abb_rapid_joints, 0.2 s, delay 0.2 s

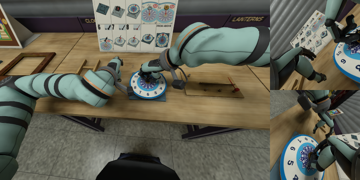R joints 115 61 -78 118 101 -57 33, 512 -9 40, 9 0 -100, 36 93 3, 2, tips 15 27 90, 15 48 92, 6 36 58. L joints 84 56 -54 139 70 -132 133, 546 113 46, 45 2 -89, -89 -3 -45, 60, tips 13 -3 104, 18 -75 105, 4 -75 105. Torso joints 82. Base. Camera 269 9 334, 54 8 -84, 10 -99 -4
T_ROB_R: MoveAbsJ [114.7,61.3,-78.5,118.0,101.3,-56.9,32.6], vmax, fine, tool0;
T_ROB_R: g_MoveTo 2.4;
T_ROB_R: Set_thumb [14.7,27.3,89.9];
T_ROB_R: Set_index [15.3,48.3,91.8];
T_ROB_R: Set_middle [5.8,36.5,58.2];
T_ROB_L: MoveAbsJ [84.0,55.9,-53.6,138.9,69.8,-132.4,132.7], vmax, fine, tool0;
T_ROB_L: g_MoveTo 59.6;
T_ROB_L: Set_thumb [12.7,-3.2,104.4];
T_ROB_L: Set_index [17.6,-75.5,105.1];
T_ROB_L: Set_middle [3.7,-75.3,105.0];
Set_torso [82.1];
Set_base [0.0,0.0,0.0];

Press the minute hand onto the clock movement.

T_ROB_R: MoveAbsJ [114.9,61.4,-78.4,118.0,101.7,-57.1,32.5], vmax, fine, tool0;
T_ROB_R: g_MoveTo 0.6;
T_ROB_R: Set_thumb [14.3,29.9,89.3];
T_ROB_R: Set_index [15.2,46.2,91.0];
T_ROB_R: Set_middle [5.8,36.5,58.1];
T_ROB_L: g_MoveTo 59.8;
T_ROB_L: Set_thumb [12.7,-3.2,104.3];
T_ROB_L: Set_index [18.4,-75.9,105.1];
T_ROB_L: Set_middle [3.7,-74.4,105.0];
